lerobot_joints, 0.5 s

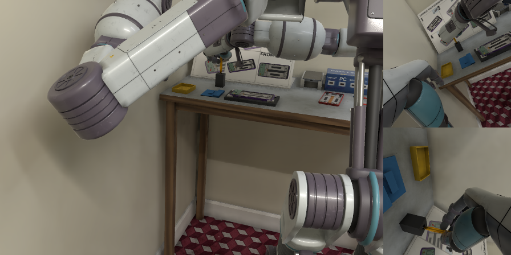R joints 87 -1 -89 94 1 -67 4, 687 359 934, 85 -15 -51, 17 99 0, 2, tips 22 47 153, 33 70 154, 9 67 154. L joints -23 39 56 144 62 -77 7, 347 491 956, 0 0 -100, -100 0 0, 85, tips 21 14 152, 22 -129 153, 8 -54 93. Torso joints 467. Base. Camera -870 237 1254, 92 13 -37, 16 -99 3
{"right_j1.pos": 87.2, "right_j2.pos": -1.0, "right_j3.pos": -88.7, "right_j4.pos": 94.2, "right_j5.pos": 0.8, "right_j6.pos": -66.9, "right_j7.pos": 4.2, "right_grip.pos": 1, "right_thumb_x.pos": 21.5, "right_thumb_y.pos": 46.8, "right_thumb_z.pos": 153.1, "right_index_x.pos": 33.1, "right_index_y.pos": 70.2, "right_index_z.pos": 154.2, "right_middle_x.pos": 9.2, "right_middle_y.pos": 67.4, "right_middle_z.pos": 154.3, "left_j1.pos": -22.6, "left_j2.pos": 39.0, "left_j3.pos": 56.0, "left_j4.pos": 143.7, "left_j5.pos": 62.3, "left_j6.pos": -76.7, "left_j7.pos": 7.4, "left_grip.pos": 71, "left_thumb_x.pos": 21.4, "left_thumb_y.pos": 13.9, "left_thumb_z.pos": 151.8, "left_index_x.pos": 21.9, "left_index_y.pos": -129.1, "left_index_z.pos": 152.5, "left_middle_x.pos": 8.4, "left_middle_y.pos": -54.0, "left_middle_z.pos": 93.2, "t1.pos": 467.4, "forward.pos": 0.0, "left.pos": 0.0, "turn_left.pos": 0.0}

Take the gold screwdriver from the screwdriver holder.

{"right_j1.pos": 87.4, "right_j2.pos": -1.1, "right_j3.pos": -88.5, "right_j4.pos": 94.5, "right_j5.pos": 1.1, "right_j6.pos": -67.2, "right_j7.pos": 4.0, "right_grip.pos": 0, "right_thumb_x.pos": 22.5, "right_thumb_y.pos": 62.8, "right_thumb_z.pos": 148.0, "right_index_x.pos": 31.7, "right_index_y.pos": 62.2, "right_index_z.pos": 151.2, "right_middle_x.pos": 8.3, "right_middle_y.pos": 58.8, "right_middle_z.pos": 150.7, "left_j1.pos": -22.6, "left_j2.pos": 39.0, "left_j3.pos": 56.0, "left_j4.pos": 143.7, "left_j5.pos": 62.3, "left_j6.pos": -76.7, "left_j7.pos": 7.5, "left_grip.pos": 72, "left_thumb_x.pos": 21.4, "left_thumb_y.pos": 13.5, "left_thumb_z.pos": 151.9, "left_index_x.pos": 22.0, "left_index_y.pos": -129.4, "left_index_z.pos": 152.5, "left_middle_x.pos": 8.6, "left_middle_y.pos": -54.3, "left_middle_z.pos": 93.6, "t1.pos": 467.4, "forward.pos": 0.0, "left.pos": 0.0, "turn_left.pos": 0.0}
